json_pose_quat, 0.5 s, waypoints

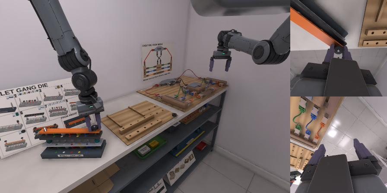R 590 -188 259, 0 0 -100, 0 -100 0, 94. L 76 501 134, 0 0 -100, 54 -84 0, 29. Base. Camera -407 239 490, 91 8 -40, 8 -100 -2
{"right": {"position": [0.590, -0.188, 0.259], "rotation": [0.000, 1.000, 0.000, 0.000], "gripper": 0.094}, "left": {"position": [0.076, 0.501, 0.134], "rotation": [0.001, -0.959, -0.284, -0.002], "gripper": 0.029}, "base": [0.000, 0.000, 0.000]}

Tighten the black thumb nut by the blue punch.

{"right": {"position": [0.590, -0.188, 0.258]}, "left": {"position": [0.075, 0.502, 0.134], "rotation": [0.001, -0.990, -0.144, -0.001], "gripper": 0.023}}
